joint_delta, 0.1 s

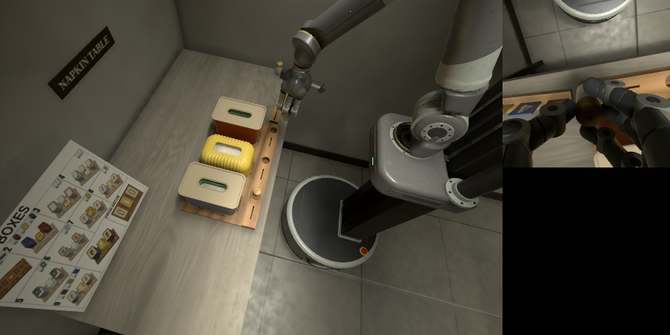R joints 12 18 -5 126 -8 41 -107, 464 -121 168, 1 0 -100, 22 98 0, 26, tips 0 -23 175, 30 5 176, 0 27 178, -30 3 176. Torso joints 779. Base. Camera 490 553 836, 7 -48 -88, -96 -26 7

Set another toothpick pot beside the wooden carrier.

R475495531511487496476485t500506499i500501500m500491497r500501500 B500500500
